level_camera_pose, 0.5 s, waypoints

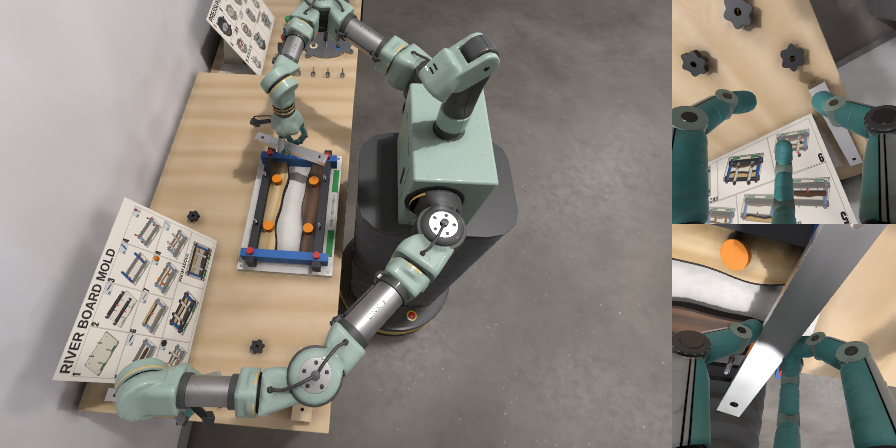R -149 852 684, 0 100 0, 38 0 92, 19, tips 0 -29 146, 5 10 141, -5 11 141. L -324 854 -2, 0 100 0, -10 0 -100, 56, tips 0 36 147, 31 -18 147, -31 -18 147. Base. Camera 1002, -1 90 43, 100 1 0
R463713421500600500538500592019t500500500i500500500m500500500 L419713250500600500490500400056t500500500i500500500m500500500 B500500500

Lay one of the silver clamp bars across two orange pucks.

R463713408501600500511500599004t500533483i479480478m521480479
